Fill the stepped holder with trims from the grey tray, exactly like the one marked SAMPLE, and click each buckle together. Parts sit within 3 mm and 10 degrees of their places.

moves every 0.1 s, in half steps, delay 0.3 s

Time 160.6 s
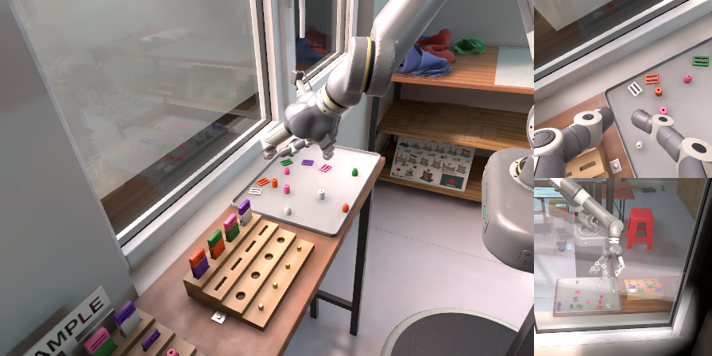C534 R501596422448577537581530551018t500478676i530625657m500520678r470624657e614496441

R517506544473516490500
R515516546473516490500
R514520547475516489500
R514522547475516489500
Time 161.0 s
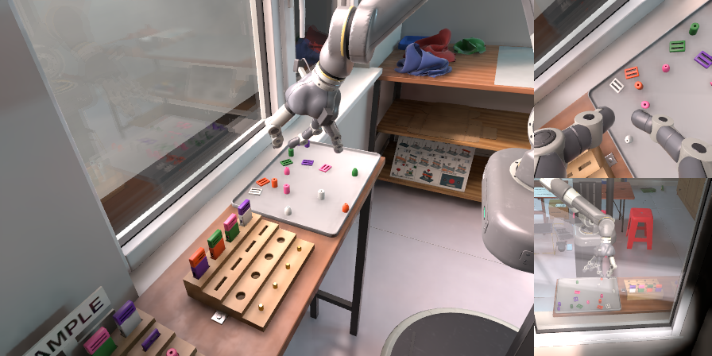C534 R506595432459587527589531534017t500479676i530625657m500520678r470624657e622502449

R514524544475516489500
R515522546476516490500e510542535
R515520546476516490500
R517522547475516489500
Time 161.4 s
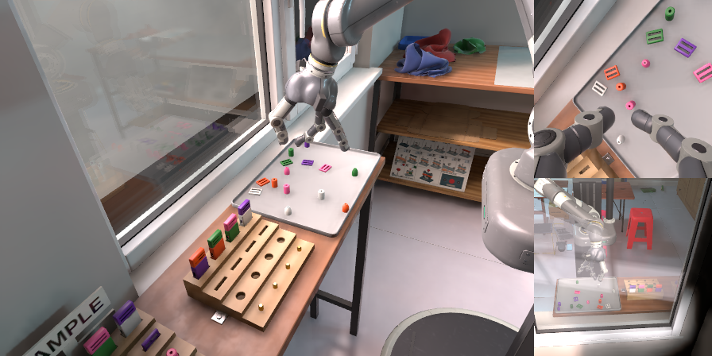C534 R510601443470595510595529514017t500479676i530625657m500520678r470624657e624510457

R517522544475516489500
R516522543473516490500
R517522544473516490500
R518522546475516489500
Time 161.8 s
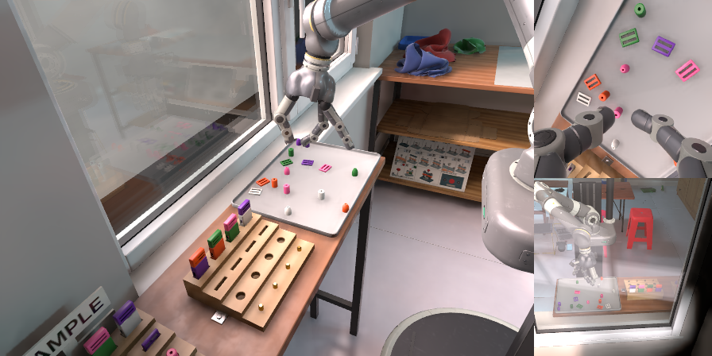C534 R514605452477597497597523499017t500479676i530625657m500520678r470624657e626519463

R515522546475516489500
R515524546475516489500e496548525
R515526546476516490500e497560530
R513528542476514490500e497568530
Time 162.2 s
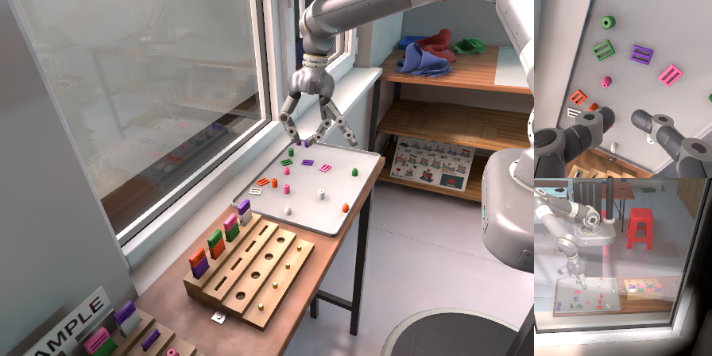C534 R518610461483596479598514483017t500479676i530625657m500520678r470624657e626527468

R509538530483510493500e497570527
R506548518489508495500e501566522
R503542508e500546514
R502530503e500524507
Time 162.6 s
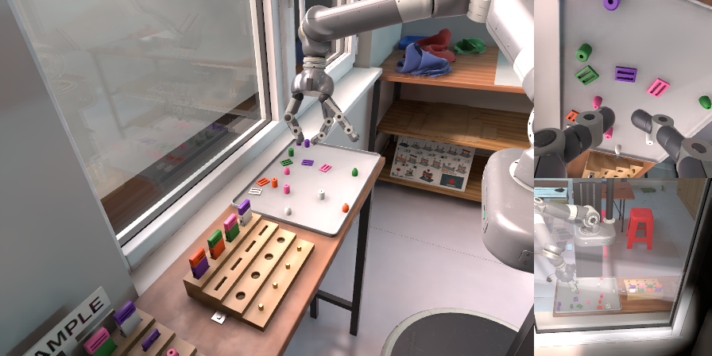C534 R521616470486592463595502470017t500479676i530625657m500519678r470624657e626541475

R500516500
hold
hold
hold
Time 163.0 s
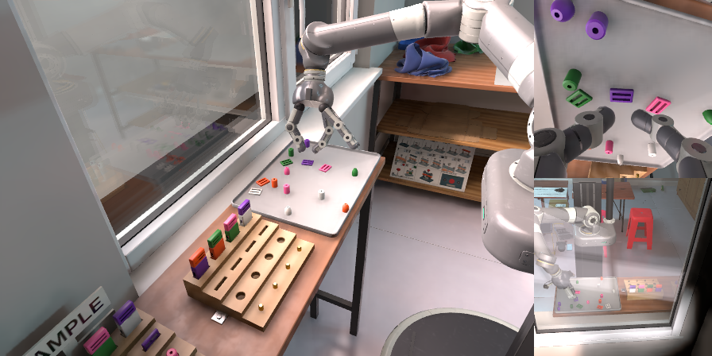C534 R522624472487591460595500468017t500479676i530625657m500519678r470624657e626549477

R500504497
R499510496
R499514496
R498514497
R499514498
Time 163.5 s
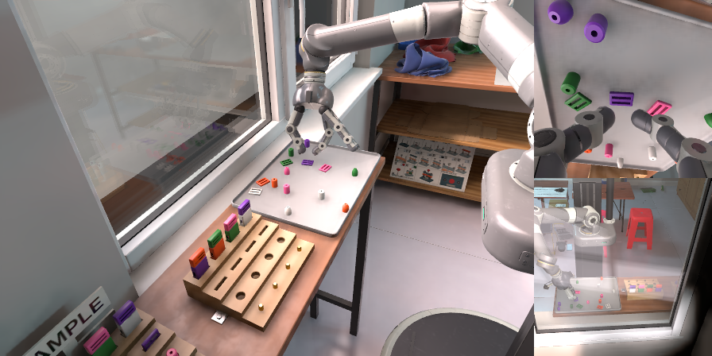C534 R522625472486591460595500468017t500479676i530625657m500519678r470624657e626549477

R502514499
R502510499
R500506500
hold
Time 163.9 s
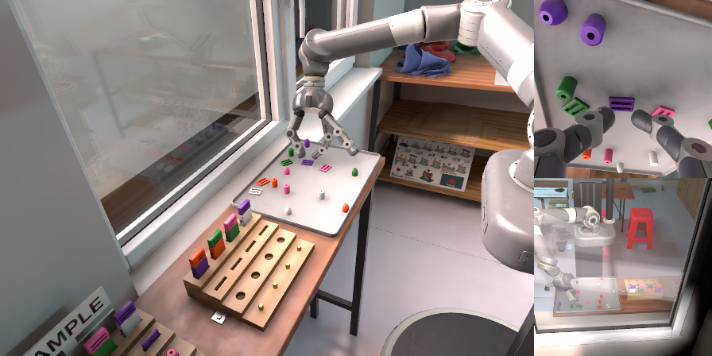C534 R521628471487591460595500468017t500479676i530625657m500519678r470624657e626550477

hold
R500500500
Rt500504500m500496500
Rt500505500m500495500
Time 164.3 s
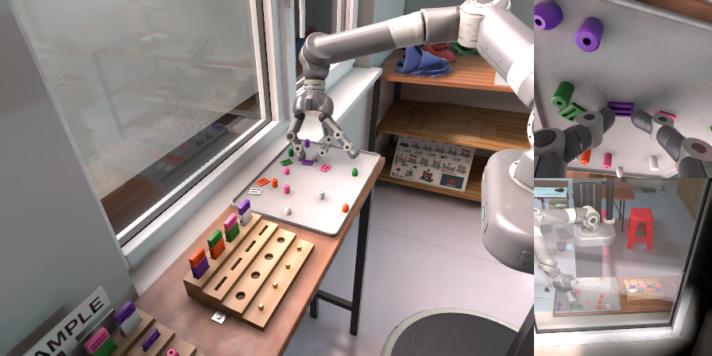C534 R521629471486591460595500468017t500479676i530625657m500519678r470624657e626551478

Rt500505500m500495500
Rt500505500m500495500
Rt500505500m500495500
Rt500502499m500497498r500499501
Ri500497502m500496498r500495504
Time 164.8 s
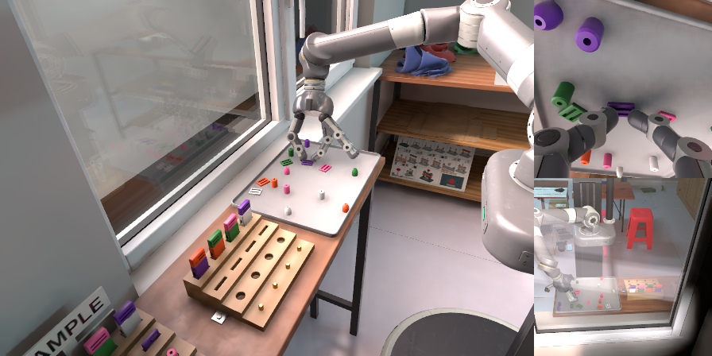C534 R521630471486591460595500468009t500483676i530625657m500515679r470624657e626551478

Ri500496503r500494505
Ri500496503r500494505
Ri500494505r500496504
Rr500496503
R500498500
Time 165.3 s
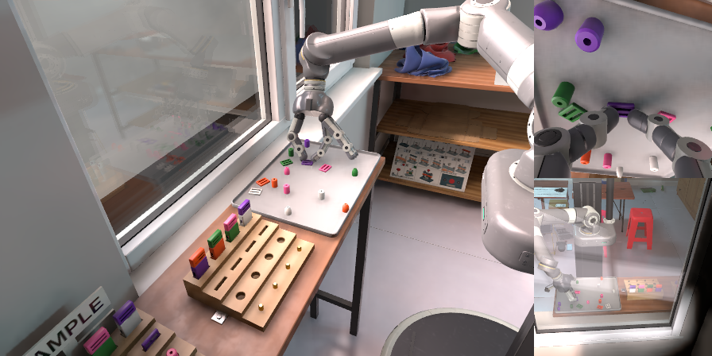C534 R521630471486591460595500468009t500483676i530621660m500515678r470620661e626551478

R500488500
R500474500
R499458498
R498448494503498500500e503472493
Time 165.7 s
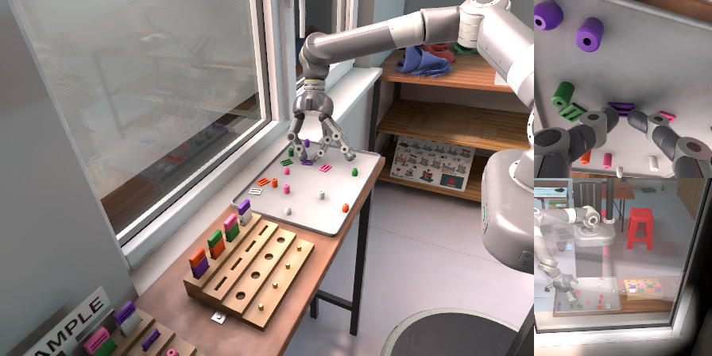C534 R521629471487591460595500468009t500483676i530616664m500515678r470615664e626550477

R496452478511492505500i500499501r500499501
R495464462519486506500
R492474454523484508500
R489480454521484509500i500501499
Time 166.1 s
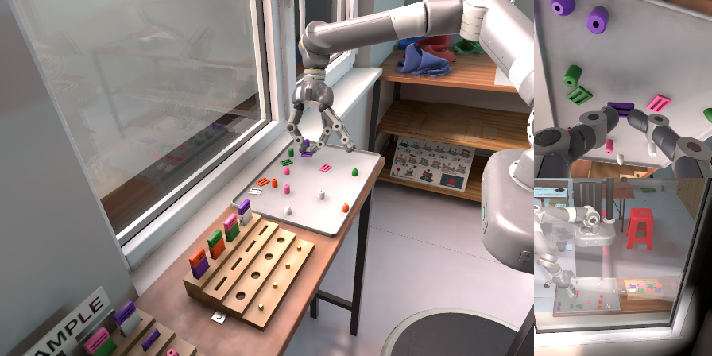C534 R521620470486592462595502469009t500483676i530616664m500515678r470615664e627544476

R493484456521484509500
R490484455523484508500e505476489
R489484454523486508500i500499500
R487484455521484509500
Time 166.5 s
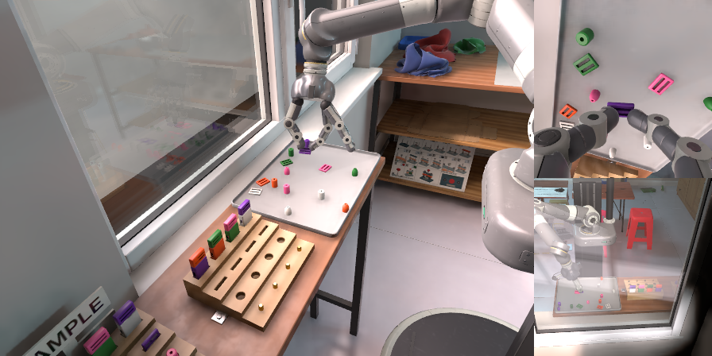C534 R519614461484596476598512482009t500483676i530615665m500515678r470614665e629536473

R490484455523484511500
R492486454523484511500
R491484453521484509500e491472487
R490486455523486508500e487472485
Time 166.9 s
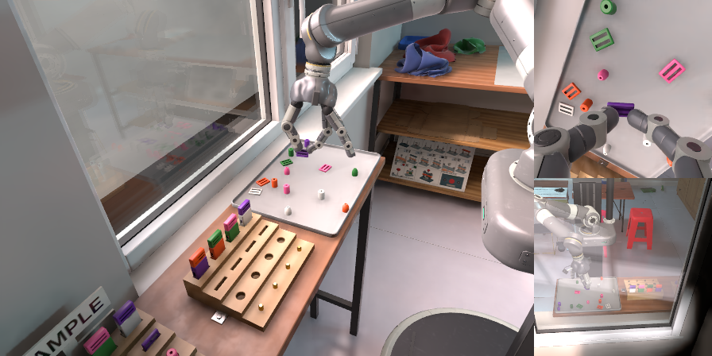C534 R516611451479598492598520497009t500483676i530614665m500515678r470614665e628530470

R491488457523486508500
R492488454521484509500
R491484453521484509500
R492486454521484509500e479468478
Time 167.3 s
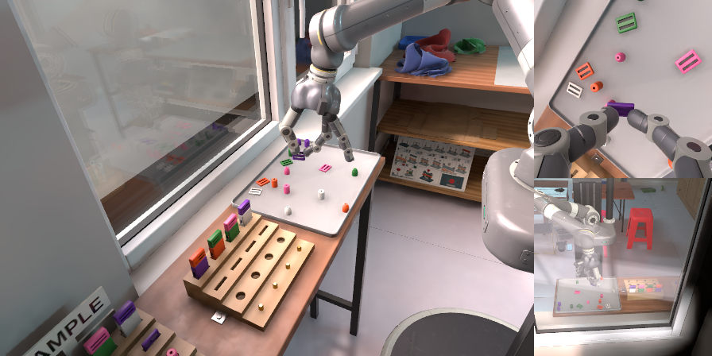C534 R514608441473596507596526513009t500483676i530614665m500515678r470614665e625523466

R490490455521484509500e478472479
R490494458523484511500e472472478
R489500457524484510500e465474476
R486506456523484508500e457476474
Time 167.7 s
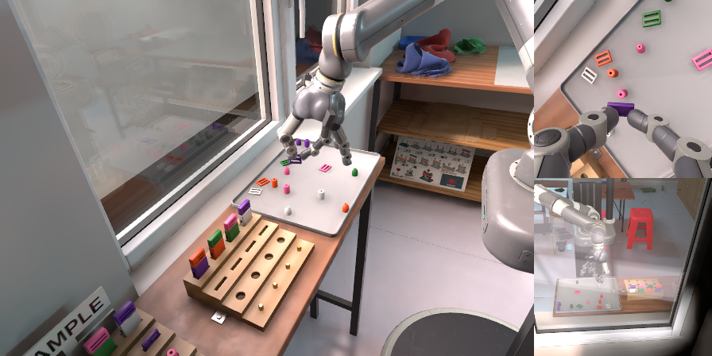C534 R512605431465592519591529529009t500483676i530614665m500515678r470614665e621515461

R484512460523486508500e453478472
R484512460521486509500e449478470
R484510460521484509500e448480468
R485510459523484508500e444482466
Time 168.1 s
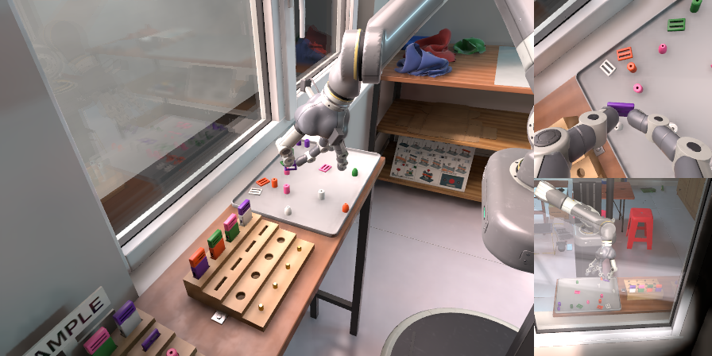C534 R508605422456584530585528545009t500483676i530614665m500515678r470614665e611510455

R485512459523484508500e442486463
R485512459523484511500e439488460
R485510459523484511500e438490458
R484508460521484509500e437494457
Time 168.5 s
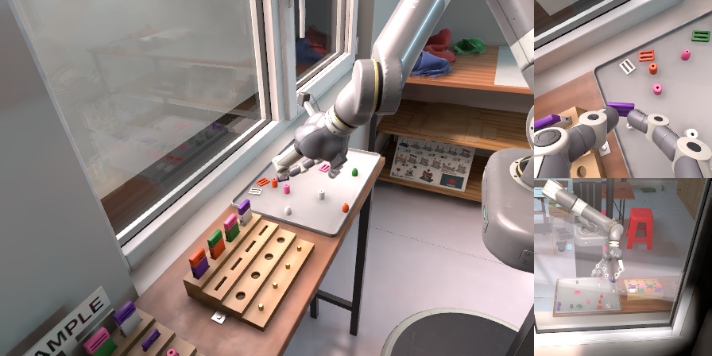C534 R505608413447575539577524560009t500483676i530614665m500515678r470614665e599506448

R485510462523486508500e436500459
R486512463523486508500e434508459
R483512463521484509500
R482512461521484509500
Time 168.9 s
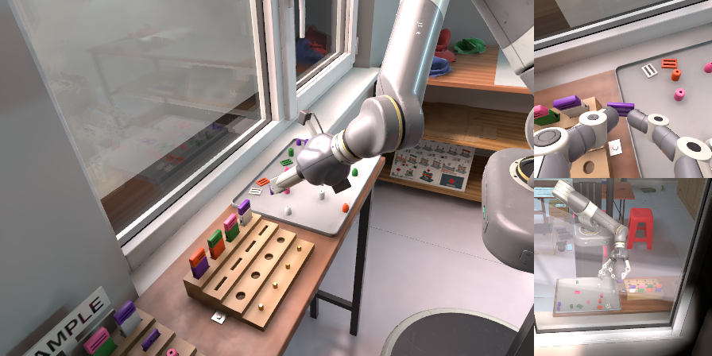C534 R501610404436564544567518572009t500483676i530614665m500515678r470614665e585504439

R485514462523484508500
R486514463523486508500e435526458
R491524470517490507500e437536467
R495536479511492505500
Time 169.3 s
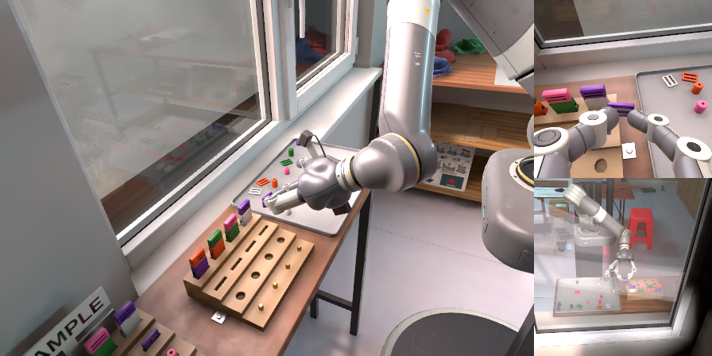C534 R497612396427551545556508582008t500483676i530614665m500515678r470614665e570507429

R497536490505496504500
R499528498
R501516502
hold
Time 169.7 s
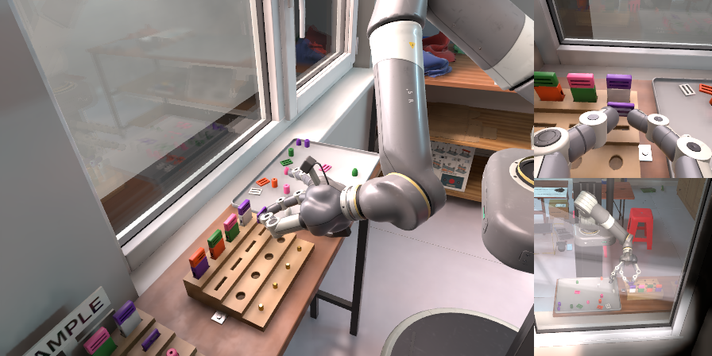C534 R494618390421543545550500587008t500483676i530614665m500515678r470614665e558515424

hold
hold
R500500500
R502502499500498497500
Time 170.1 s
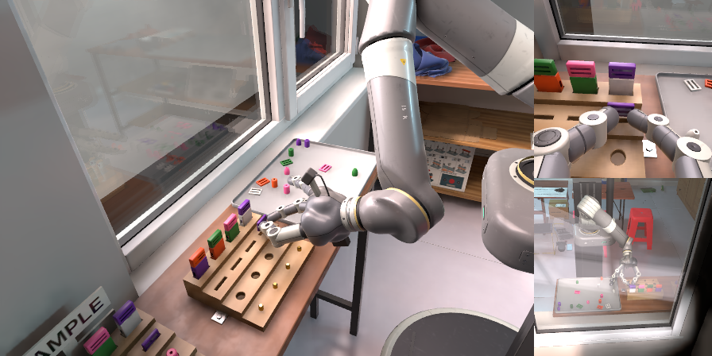C534 R494621390421542545550501587008t500483676i530614665m500515678r470614665e557517423

hold
R502504499502498499500
R500504497
R499504498
R500504500
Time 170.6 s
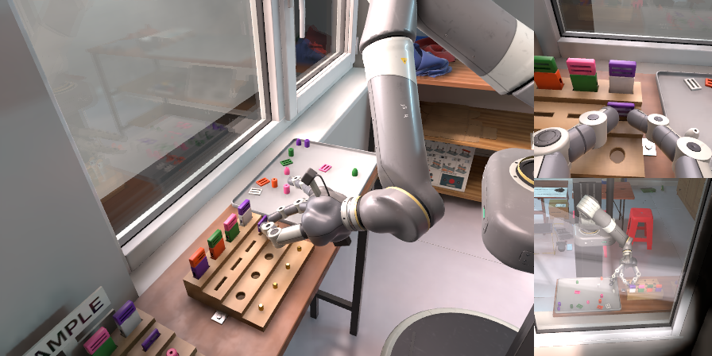C534 R495622390421543544549499587008t500483676i530614665m500515678r470614665e557517424

R500502500
hold
hold
hold
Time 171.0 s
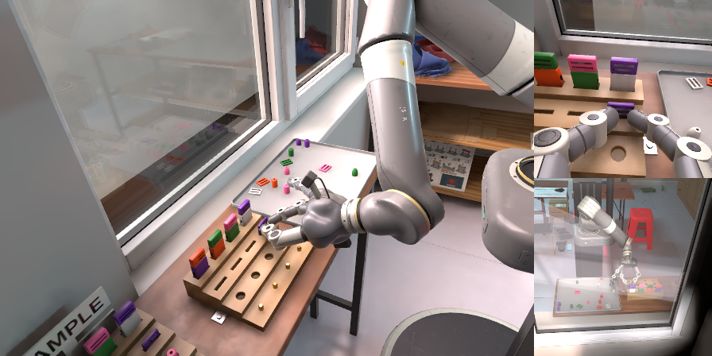C534 R495622390421543544548499587008t500483676i530614665m500515678r470614665e556518423

hold
R500502500
R500504500
R500504500
R501502502
R501502502
R500502500
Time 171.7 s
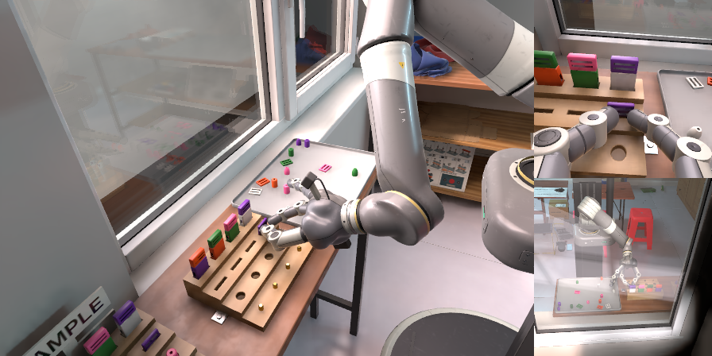C534 R495623390421543544549499587008t500483676i530614665m500515678r470614665e556518423

R499502498
hold
hold
hold
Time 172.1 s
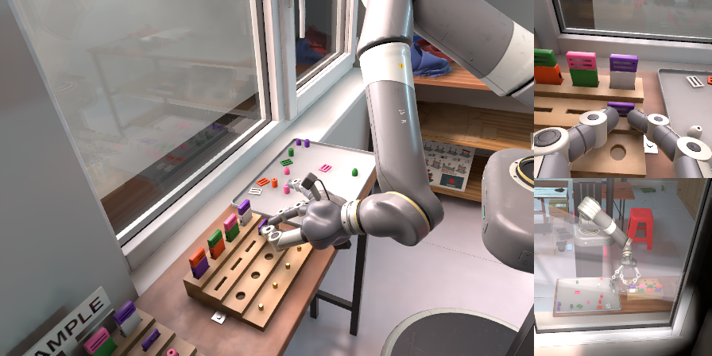C534 R495624390421543544549499587008t500483676i530614665m500515678r470614665e555519423

Ri500501500m500497499r500501499
Rt500499499i500505497m500500499r500505496
Rt500497500i500508494m500503500r500509493
Rt500496500i500508493m500504500r500509493
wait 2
Rr500501499
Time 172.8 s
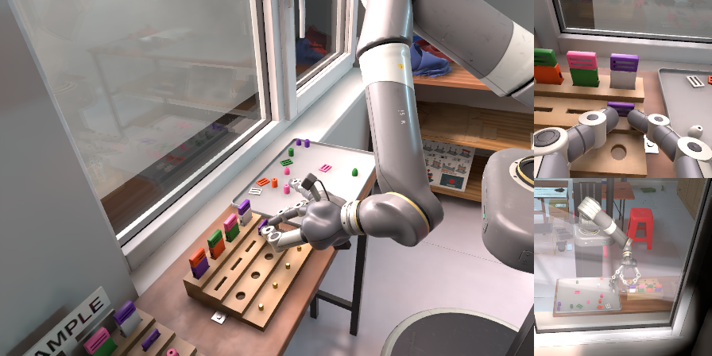C534 R495624390421543544549499587011t500482676i530620661m500516678r470620661e555519423

Rr500501499
R502500499
R504498499
R506492498e502498503
R507486495e507492503
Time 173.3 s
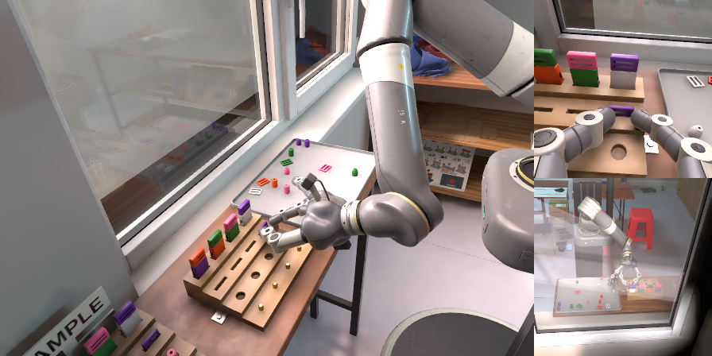C534 R495624390421543544549499587016t500479676i530624657m500519678r470625657e555519423

R508482497
R507476500
R504480499
R503490500
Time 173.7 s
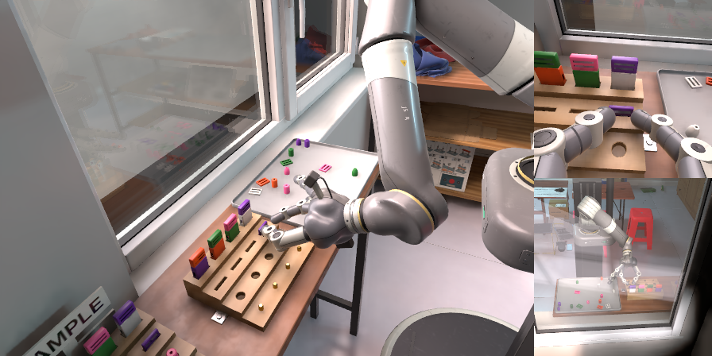C534 R496620389421543544548499588016t500479676i530624657m500519678r470625657e557516423

R500498500
hold
hold
R501482502497502500500
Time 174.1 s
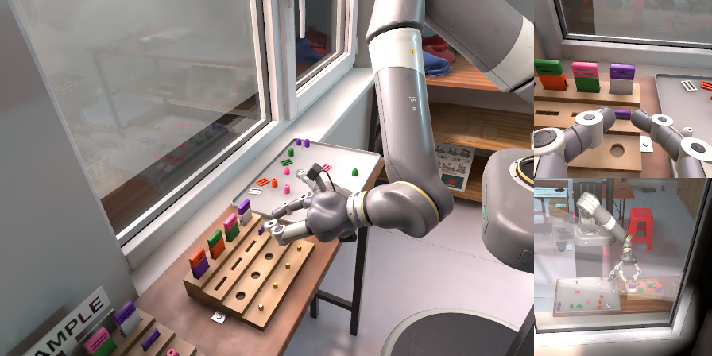C534 R497618389421543544549499587016t500479676i530624657m500519678r470625657e559514423

R501466504494504499500e535470512
R498470514488508494500
R494484522481514491500
R493490527476516490500
R493490527476516490500
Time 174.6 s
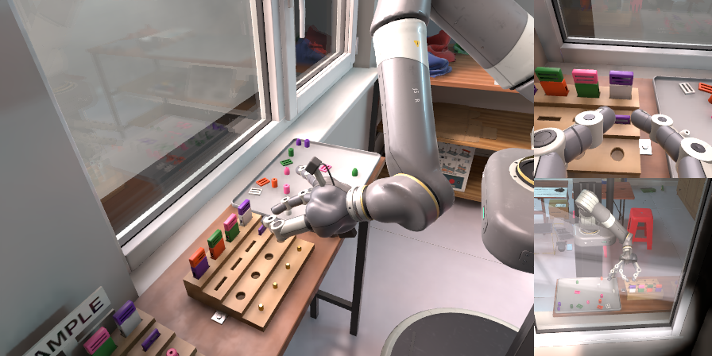C534 R497614390423545545550502586016t500479676i530624657m500519678r470625657e566509425

R492490530476518490500e546496543
R491492529473518490500e543502546
R491492529473516490500e543502543
R494490529475516489500e540504538
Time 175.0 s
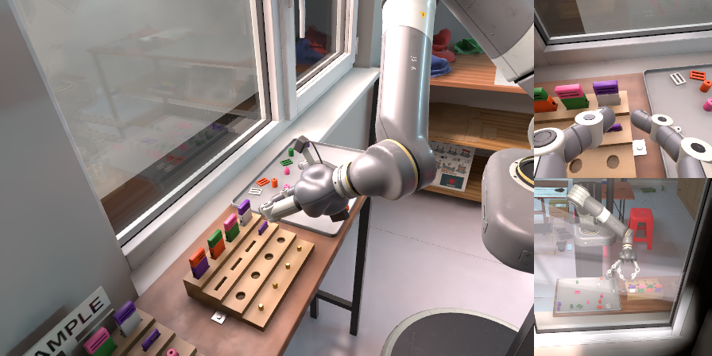C534 R496611396432558545562512578016t500479676i530624657m500519678r470625657e576506433

R495490528475518489500e538508536
R494490529475518489500
R495492531475516489500
R493492532474516491500m500499500
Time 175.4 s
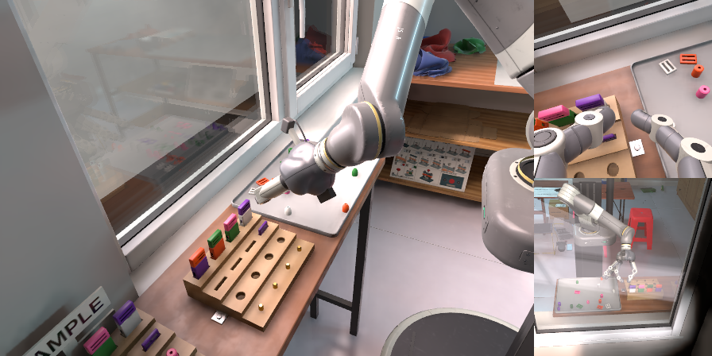C534 R494610402443572540573521565016t500479676i530624657m500519678r470625657e585507442

R493492532474518491500
R495492531475518489500
R494494529475516489500e518524532
R493498532475516489500e513530532
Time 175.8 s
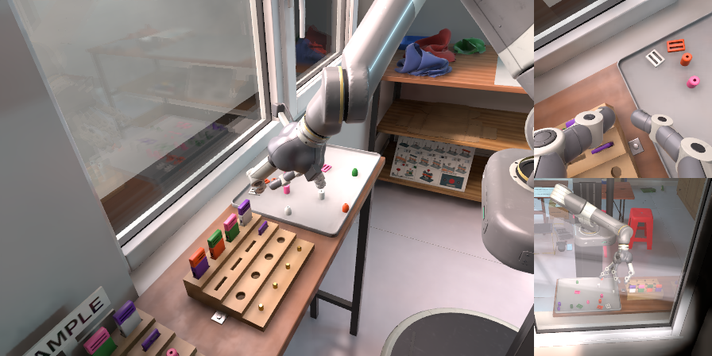C534 R493608408454583531583527550016t500479676i530624657m500519678r470625657e592510449

R493504535475518489500e509530530
R489508533476518490500e505532528
R487510534476518490500e503534528
R490510534475518489500
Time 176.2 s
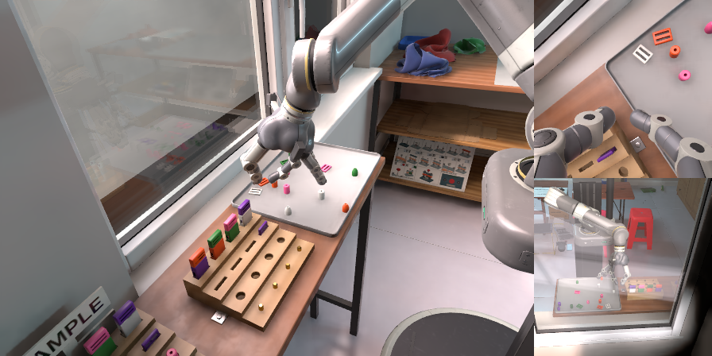C534 R492607415465592519591528532016t500479676i530624657m500518678r470625657e595516455

R490510534475518489500
R490510534476518490500
R489510533474516491500
R491512531473516490500
